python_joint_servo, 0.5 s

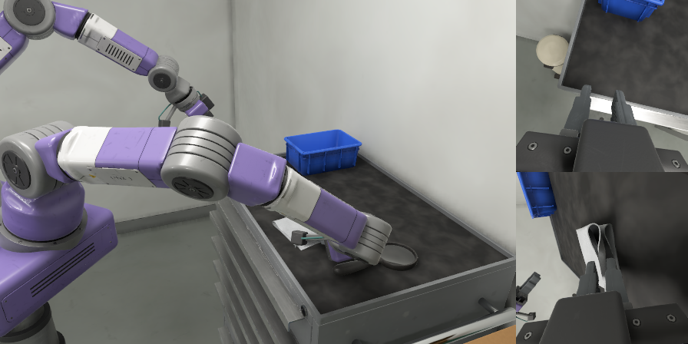R joints 95 55 38 66 20 69 -39, 325 -593 32, 70 50 -51, -34 -40 -85, 14. L joints -41 55 0 84 -37 22 27, 512 -235 134, 43 -38 -82, -66 -76 0, 30. Torso joints 334. Camera -426 -787 547, 82 38 -44, 41 -91 -1
right.servo_j([1.651, 0.962, 0.668, 1.154, 0.350, 1.203, -0.682])
right.gripper.move(0.014)
left.servo_j([-0.708, 0.968, -0.006, 1.470, -0.643, 0.377, 0.474])
left.gripper.move(0.030)
torso.move(0.334)

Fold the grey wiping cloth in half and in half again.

right.servo_j([1.636, 0.878, 0.626, 1.017, 0.304, 1.330, -0.601])
right.gripper.move(0.023)
left.servo_j([-0.708, 0.969, -0.006, 1.469, -0.643, 0.378, 0.473])
